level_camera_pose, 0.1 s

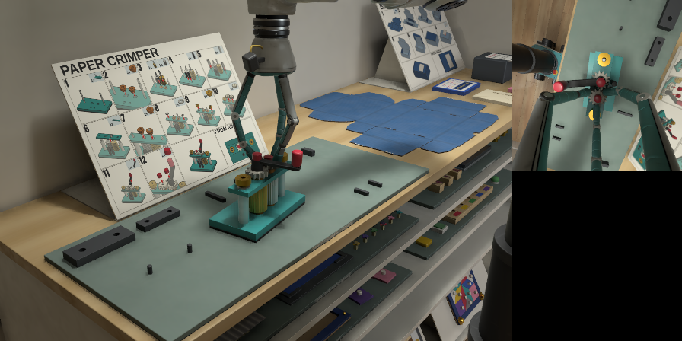R 19 365 890, -2 99 -11, -59 8 81, 30, tips 0 -19 199, 17 10 200, -21 12 199. Base. Camera 485, 0 40 92, 100 1 0
R505591472498599489441508581030t500500500i500500500m500500500 B500500500

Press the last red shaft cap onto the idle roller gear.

R505591472498599488441508581033t500501500i500501500m496502501
